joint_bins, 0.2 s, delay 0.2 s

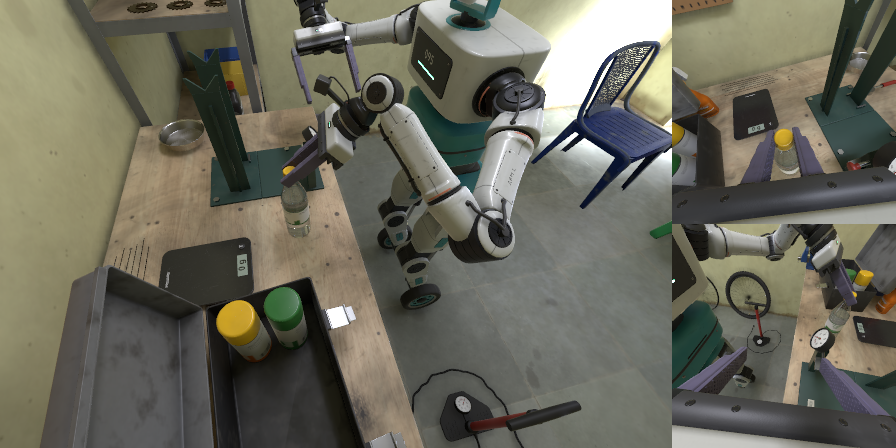R joints 65 39 -37 111 -70 89 -23, 384 -44 238, -12 74 -67, 99 9 -7, 128. L joints 65 52 -43 124 -124 90 45, 544 219 213, 70 -13 -70, -17 -98 0, 30. Torso joints 389. Camera 554 710 673, -14 -58 -80, -97 22 1

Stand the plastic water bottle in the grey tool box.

128 128 128 128 128 128 128 255 147 127 134 112 137 141 120 36 128
